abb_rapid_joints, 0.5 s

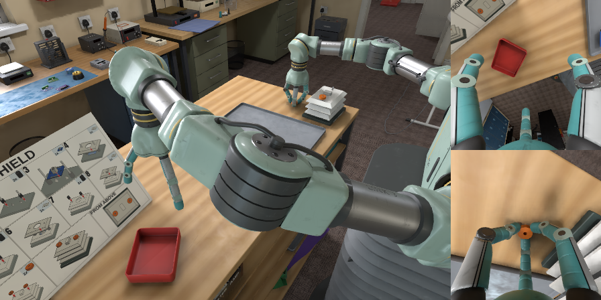R joints 88 50 -88 61 -126 108 -10, 583 -452 15, 0 0 -100, -97 22 0, 20, tips 0 -19 146, 16 8 146, -16 8 147. L joints 121 37 -115 65 -105 118 -106, 579 328 220, 0 0 -100, 0 -100 0, 142, tips 0 82 147, 71 -41 147, -71 -41 147. Torso joints 305. Base. Camera 207 631 655, 45 -64 -62, -84 -54 -5
T_ROB_R: MoveAbsJ [87.6,49.7,-88.5,60.9,-125.8,107.6,-10.2], vmax, fine, tool0;
T_ROB_R: g_MoveTo 20.4;
T_ROB_R: Set_thumb [0.0,-18.8,146.5];
T_ROB_R: Set_index [15.7,8.0,146.5];
T_ROB_R: Set_middle [-16.2,8.5,146.6];
T_ROB_L: MoveAbsJ [121.3,36.9,-115.2,64.9,-105.5,117.9,-106.0], vmax, fine, tool0;
T_ROB_L: g_MoveTo 142.1;
T_ROB_L: Set_thumb [0.0,82.0,146.6];
T_ROB_L: Set_index [71.1,-41.0,146.5];
T_ROB_L: Set_middle [-71.1,-41.0,146.5];
Set_torso [305.1];
Set_base [0.0,0.0,0.0];

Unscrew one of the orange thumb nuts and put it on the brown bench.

T_ROB_R: MoveAbsJ [91.0,49.7,-89.6,60.9,-126.2,111.0,-10.7], vmax, fine, tool0;
T_ROB_R: g_MoveTo 30.7;
T_ROB_R: Set_thumb [0.0,-24.5,146.7];
T_ROB_R: Set_index [20.9,10.8,146.7];
T_ROB_R: Set_middle [-21.4,11.3,146.8];
T_ROB_L: MoveAbsJ [121.3,37.0,-115.2,65.0,-105.5,117.9,-105.9], vmax, fine, tool0;
Set_base [0.2,-0.2,0.0];
